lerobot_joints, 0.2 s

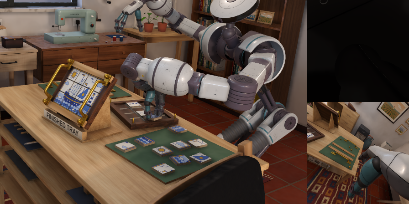R joints 13 91 59 123 96 -85 24, 559 -430 294, 0 0 -100, 98 21 0, 119, tips 21 -14 152, 30 130 154, 6 130 155. L joints 119 49 -80 94 118 -107 -91, 665 257 45, -3 17 -99, 82 57 7, 53, tips 20 -23 153, 30 -94 155, 6 -98 155. Torso joints 279. Base. Camera 1341 1846 693, -37 -87 -32, -93 36 8
{"right_j1.pos": 12.7, "right_j2.pos": 91.3, "right_j3.pos": 58.6, "right_j4.pos": 122.7, "right_j5.pos": 95.6, "right_j6.pos": -84.8, "right_j7.pos": 23.8, "right_grip.pos": 100, "right_thumb_x.pos": 21.3, "right_thumb_y.pos": -13.5, "right_thumb_z.pos": 151.9, "right_index_x.pos": 29.9, "right_index_y.pos": 129.6, "right_index_z.pos": 153.6, "right_middle_x.pos": 5.7, "right_middle_y.pos": 130.3, "right_middle_z.pos": 154.5, "left_j1.pos": 119.2, "left_j2.pos": 49.0, "left_j3.pos": -79.7, "left_j4.pos": 93.7, "left_j5.pos": 118.0, "left_j6.pos": -107.5, "left_j7.pos": -91.1, "left_grip.pos": 45, "left_thumb_x.pos": 20.5, "left_thumb_y.pos": -22.7, "left_thumb_z.pos": 153.2, "left_index_x.pos": 30.2, "left_index_y.pos": -94.5, "left_index_z.pos": 154.6, "left_middle_x.pos": 5.7, "left_middle_y.pos": -98.2, "left_middle_z.pos": 154.7, "t1.pos": 278.7, "forward.pos": 0.0, "left.pos": 0.0, "turn_left.pos": 0.0}

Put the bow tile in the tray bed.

{"right_j1.pos": 12.7, "right_j2.pos": 91.3, "right_j3.pos": 58.6, "right_j4.pos": 122.7, "right_j5.pos": 95.6, "right_j6.pos": -84.8, "right_j7.pos": 23.8, "right_grip.pos": 100, "right_thumb_x.pos": 21.3, "right_thumb_y.pos": -13.4, "right_thumb_z.pos": 152.0, "right_index_x.pos": 30.0, "right_index_y.pos": 129.5, "right_index_z.pos": 153.6, "right_middle_x.pos": 5.7, "right_middle_y.pos": 130.2, "right_middle_z.pos": 154.5, "left_j1.pos": 119.3, "left_j2.pos": 49.0, "left_j3.pos": -79.6, "left_j4.pos": 93.7, "left_j5.pos": 117.9, "left_j6.pos": -107.5, "left_j7.pos": -91.0, "left_grip.pos": 31, "left_thumb_x.pos": 22.4, "left_thumb_y.pos": -37.0, "left_thumb_z.pos": 151.3, "left_index_x.pos": 29.6, "left_index_y.pos": -83.5, "left_index_z.pos": 153.5, "left_middle_x.pos": 5.5, "left_middle_y.pos": -91.6, "left_middle_z.pos": 153.5, "t1.pos": 278.8, "forward.pos": 0.0, "left.pos": -0.1, "turn_left.pos": 0.0}
